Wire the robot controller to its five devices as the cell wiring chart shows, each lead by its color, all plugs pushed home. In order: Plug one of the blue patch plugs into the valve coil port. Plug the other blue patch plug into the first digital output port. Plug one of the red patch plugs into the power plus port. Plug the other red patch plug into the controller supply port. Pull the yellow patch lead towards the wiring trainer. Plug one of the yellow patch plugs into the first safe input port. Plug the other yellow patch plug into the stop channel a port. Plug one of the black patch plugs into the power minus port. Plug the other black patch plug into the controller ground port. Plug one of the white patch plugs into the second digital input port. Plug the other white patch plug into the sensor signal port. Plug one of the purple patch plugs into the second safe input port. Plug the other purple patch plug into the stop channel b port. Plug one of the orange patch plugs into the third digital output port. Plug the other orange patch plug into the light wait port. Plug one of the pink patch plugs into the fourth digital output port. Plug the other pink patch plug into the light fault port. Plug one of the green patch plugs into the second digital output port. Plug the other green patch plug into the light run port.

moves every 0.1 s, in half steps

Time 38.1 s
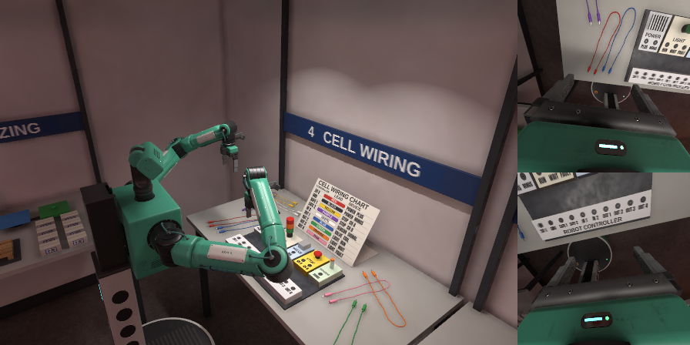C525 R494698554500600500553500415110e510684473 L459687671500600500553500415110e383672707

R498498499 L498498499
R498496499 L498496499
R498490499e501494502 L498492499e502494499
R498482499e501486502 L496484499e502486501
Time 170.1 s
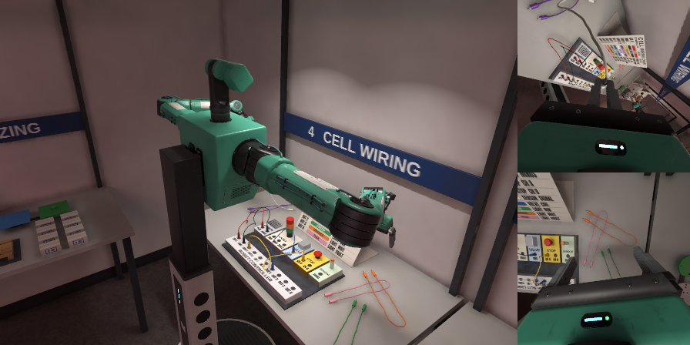C525 R606691515524594525572500431110e553612422 L490658701548575455576439480012e377610695

L429402481505538482500e455470467
L428402478505538482500e460476466
L429402481502536482500e465480469
L429406481501534484500
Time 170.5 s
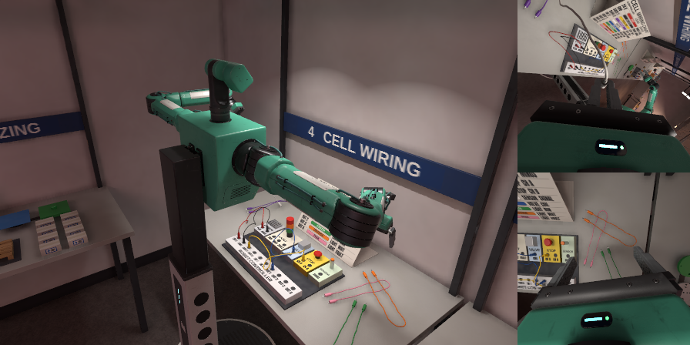C525 R606691515524594525572500431110e553612422 L475637697545571445560431459012e367603687

L429404481500532486500
L431410480499528487500
L431412480499524490500
L437422482498518492500
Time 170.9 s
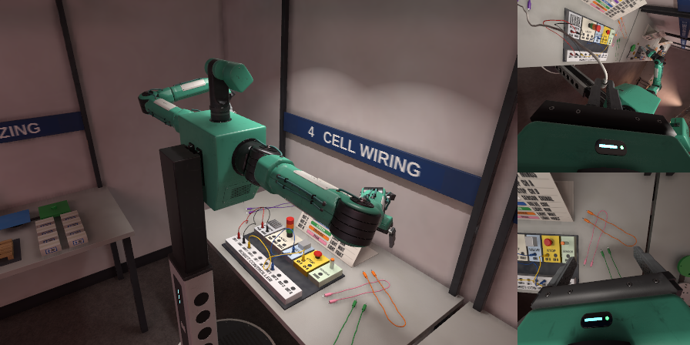C525 R606691515524594525572500431110e553612422 L460619693539568438545427449012e361600681

L446432483499514494500
L456446487499510494500
L463458490499506497500
L474468492
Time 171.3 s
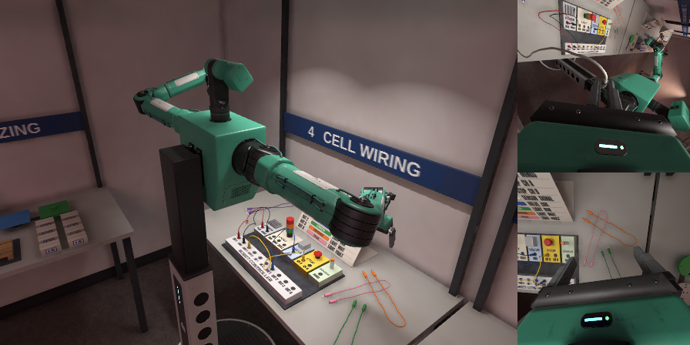C525 R606691515524594525572500431110e553612422 L451608690537566435540425447012e357599676

L483478493
L491488496498502499500
L495494497
hold
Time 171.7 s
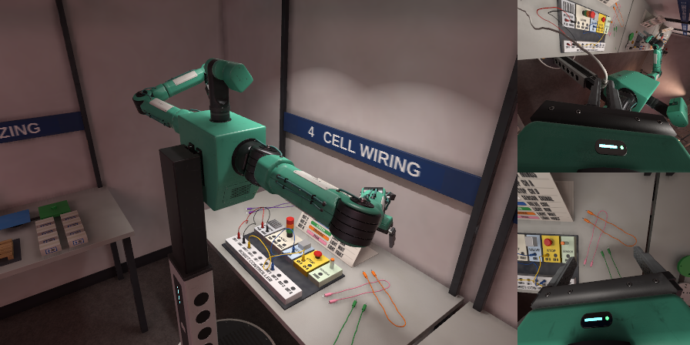C525 R606691515524594525572500431110e553612422 L450606690537566434540425447012e356598676

hold
hold
hold
hold
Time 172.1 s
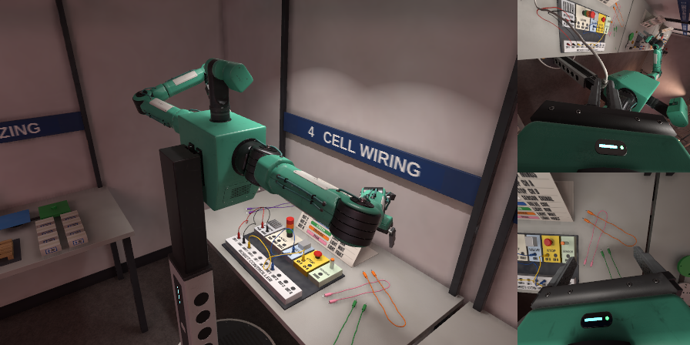C525 R606691515524594525572500431110e553612422 L450606690537566434540425447012e356598676

L498498496
hold
hold
hold
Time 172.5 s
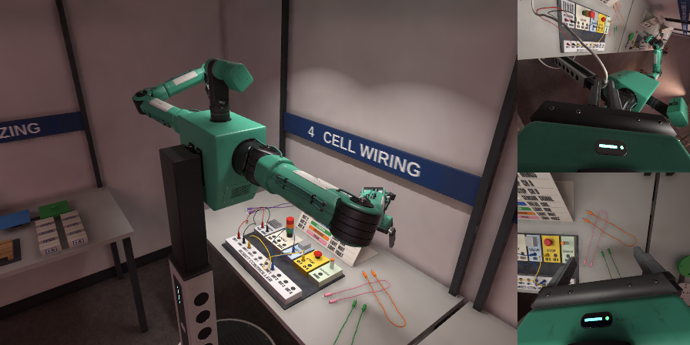C525 R606691515524594525572500431110e553612422 L450606690537566434540425447012e356598675

hold
hold
hold
L490502493
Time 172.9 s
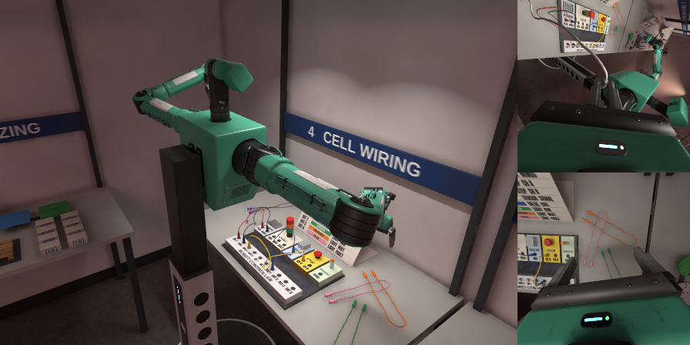C525 R606691515524594525572500431110e553612422 L449606690537566434540425447012e356598675

L483506486502500501500
L471512475502502501500
L461520464500504500500
L457534457500508500500
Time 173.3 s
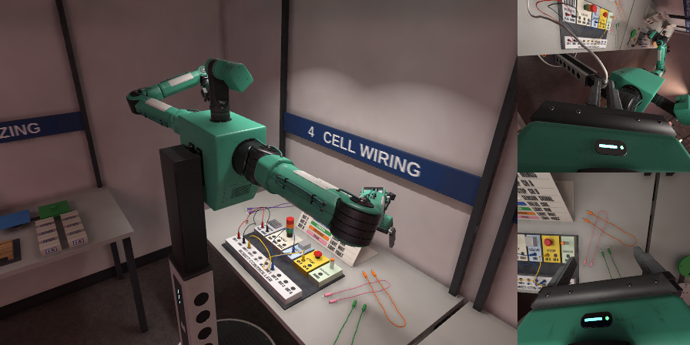C525 R606691515524594525572500431110e553612422 L443610684536566434539425446012e351597669

L455552453502512501500
L458574448502516501500
L466590443500522500500e479508464
L477604441500528500500e490512483
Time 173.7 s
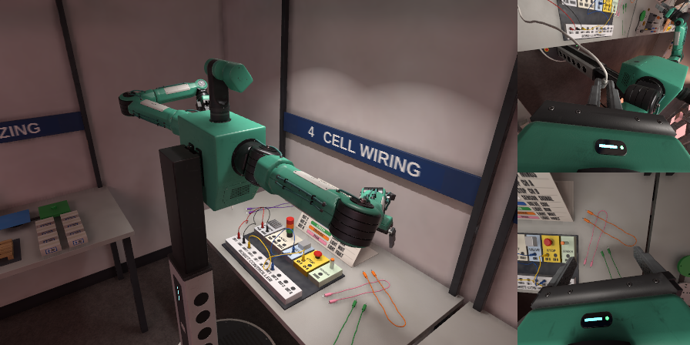C525 R606691515524594525572500431110e553612422 L435628672526566430531425441012e345597659

L489612444502530501500e499510502
L502618446503532499500
L514620447504532498500
L520618449505532496500
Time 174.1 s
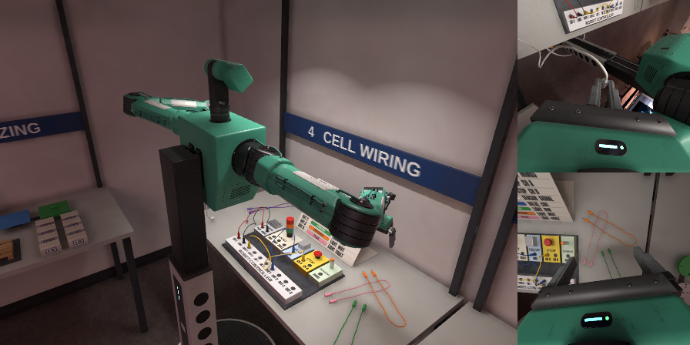C525 R606691515524594525572500431110e553612422 L436654660509567426515426435012e347598663

L523614448503530495500
L525614445504530493500
L529612440504530491500
L534606436503528488500
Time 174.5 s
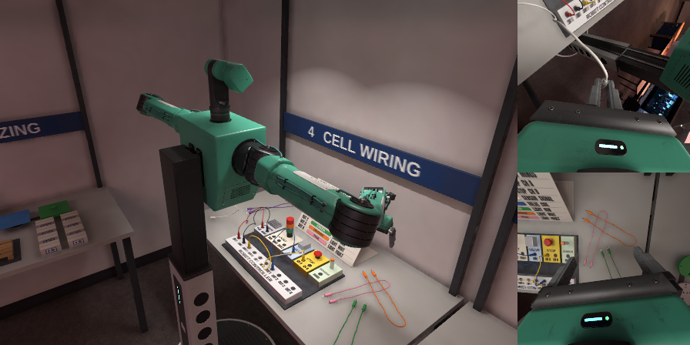C525 R606691515524594525572500431110e553612422 L443679648496568427495426432012e359603679

L539602432505524486500
L540596426504522483500
L544592421503520481500
L548584419505516479500
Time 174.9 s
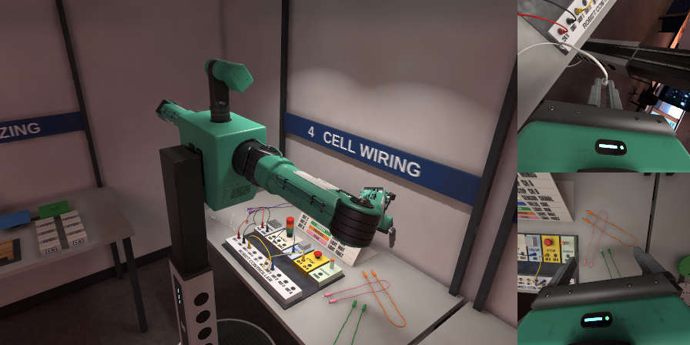C525 R606691515524594525572500431110e553612422 L452701631492570429474430434012e377615695

L551580417504512476500e598570552
L556574413505508475500e600576541
L560568415506502473500e597580527
L557560415506498473500
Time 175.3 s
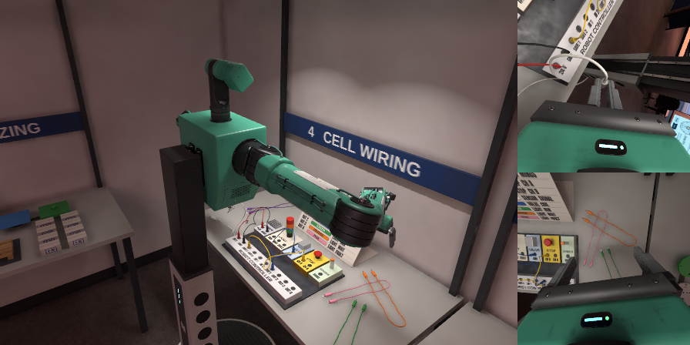C525 R606691515524594525572500431110e553612422 L465717612502573431458438434012e400632704

L553548429508494474500
L542536441508490477500
L530530455509488480500
L525524464510486482500
